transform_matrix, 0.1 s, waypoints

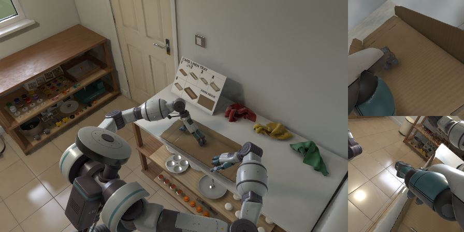R 667 -299 899, 0 0 -100, -25 97 0, 0, tips 83 118 99, 33 100 129, 7 105 137. L 778 77 797, 1 -2 -100, 2 100 -2, 119, tips 21 45 129, 30 -159 130, 5 -161 131. Base. Camera -144 -809 2293, 47 53 -71, 71 -70 -6
right matrix: -0.967 -0.254 0.000 0.667 -0.254 0.967 -0.004 -0.299 0.001 -0.003 -1.000 0.899; gripper: 0.000; thumb: 0.083 0.118 0.099; index: 0.033 0.100 0.129; middle: 0.007 0.105 0.137
left matrix: -1.000 0.020 0.011 0.778 0.020 1.000 -0.019 0.077 -0.012 -0.019 -1.000 0.797; gripper: 0.119; thumb: 0.021 0.045 0.129; index: 0.030 -0.159 0.130; middle: 0.005 -0.161 0.131
base: 0.000 0.000 0.000

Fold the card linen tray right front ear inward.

right matrix: -0.998 -0.064 -0.002 0.662 -0.064 0.998 -0.004 -0.327 0.002 -0.004 -1.000 0.895; thumb: 0.084 0.117 0.099; index: 0.033 0.100 0.130; middle: 0.007 0.104 0.137
left matrix: -1.000 0.021 -0.002 0.780 0.021 1.000 0.023 0.079 0.003 0.023 -1.000 0.780; gripper: 0.118; thumb: 0.020 0.040 0.132; index: 0.030 -0.160 0.130; middle: 0.004 -0.152 0.137
